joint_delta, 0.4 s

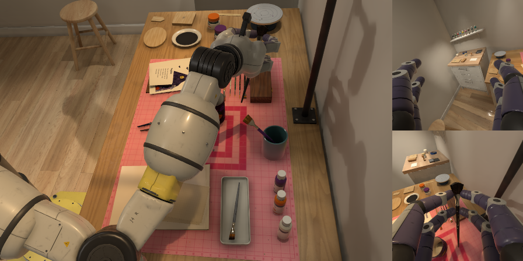R joints 51 51 -34 97 68 -51 94, 957 -408 337, 78 44 -44, 46 -88 -7, 15, tips 29 -21 234, 29 20 234, -29 16 234, -29 -17 234. L joints 7 54 65 130 -101 86 -109, 507 750 630, 99 -7 -14, -12 -91 -41, 202, tips 29 117 235, 29 -117 234, -29 -117 234, -29 117 234. Torso joints 620. Camera 376 -1075 992, 28 58 -77, 84 -53 -9

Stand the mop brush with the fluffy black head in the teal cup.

R481531520474461522564485t500507498i500489496m500487495r500513495 L500501500500499500501500
